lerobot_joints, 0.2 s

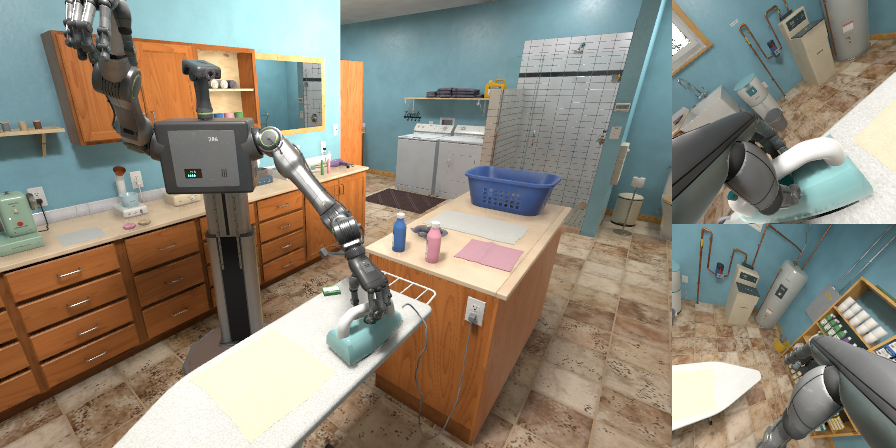R joints 119 8 37 13 -115 26, 722 26 1677, 0 0 -100, 100 0 0, 114, tips 18 -13 147, 25 124 148, 5 125 149, -15 125 145, -33 123 122. L joints 27 40 82 19 -78 37, 718 572 996, 3 -3 -100, -82 -57 0, 45, tips 18 -24 148, 25 -87 149, 5 -87 149, -15 -88 145, -32 -90 130. Torso joints 887. Camera 1574 434 1611, -93 6 -36, 7 100 -1
{"right_j1.pos": 119.4, "right_j2.pos": 8.0, "right_j3.pos": 36.6, "right_j4.pos": 13.3, "right_j5.pos": -114.9, "right_j6.pos": 25.5, "right_grip.pos": 100, "right_thumb_x.pos": 17.7, "right_thumb_y.pos": -12.7, "right_thumb_z.pos": 147.0, "right_index_x.pos": 25.1, "right_index_y.pos": 124.1, "right_index_z.pos": 148.4, "right_middle_x.pos": 4.7, "right_middle_y.pos": 124.6, "right_middle_z.pos": 149.1, "right_ring_x.pos": -14.9, "right_ring_y.pos": 125.1, "right_ring_z.pos": 144.7, "right_little_x.pos": -33.4, "right_little_y.pos": 122.9, "right_little_z.pos": 122.4, "left_j1.pos": 26.8, "left_j2.pos": 39.6, "left_j3.pos": 81.8, "left_j4.pos": 18.8, "left_j5.pos": -77.7, "left_j6.pos": 37.1, "left_grip.pos": 40, "left_thumb_x.pos": 17.9, "left_thumb_y.pos": -23.6, "left_thumb_z.pos": 148.2, "left_index_x.pos": 24.8, "left_index_y.pos": -86.6, "left_index_z.pos": 149.5, "left_middle_x.pos": 4.9, "left_middle_y.pos": -87.0, "left_middle_z.pos": 149.1, "left_ring_x.pos": -14.7, "left_ring_y.pos": -87.5, "left_ring_z.pos": 144.7, "left_little_x.pos": -32.4, "left_little_y.pos": -90.2, "left_little_z.pos": 129.8, "t1.pos": 886.6}

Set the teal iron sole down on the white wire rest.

{"right_j1.pos": 119.4, "right_j2.pos": 8.0, "right_j3.pos": 36.6, "right_j4.pos": 13.3, "right_j5.pos": -114.9, "right_j6.pos": 25.5, "right_grip.pos": 100, "right_thumb_x.pos": 17.7, "right_thumb_y.pos": -12.6, "right_thumb_z.pos": 147.0, "right_index_x.pos": 25.1, "right_index_y.pos": 124.1, "right_index_z.pos": 148.4, "right_middle_x.pos": 4.7, "right_middle_y.pos": 124.6, "right_middle_z.pos": 149.1, "right_ring_x.pos": -14.9, "right_ring_y.pos": 125.1, "right_ring_z.pos": 144.7, "right_little_x.pos": -33.4, "right_little_y.pos": 122.9, "right_little_z.pos": 122.4, "left_j1.pos": 26.8, "left_j2.pos": 39.6, "left_j3.pos": 81.8, "left_j4.pos": 18.8, "left_j5.pos": -77.7, "left_j6.pos": 37.1, "left_grip.pos": 32, "left_thumb_x.pos": 17.9, "left_thumb_y.pos": -28.6, "left_thumb_z.pos": 148.2, "left_index_x.pos": 24.8, "left_index_y.pos": -80.6, "left_index_z.pos": 149.5, "left_middle_x.pos": 4.9, "left_middle_y.pos": -82.1, "left_middle_z.pos": 149.1, "left_ring_x.pos": -14.7, "left_ring_y.pos": -82.5, "left_ring_z.pos": 144.7, "left_little_x.pos": -32.4, "left_little_y.pos": -85.2, "left_little_z.pos": 129.8, "t1.pos": 886.6}
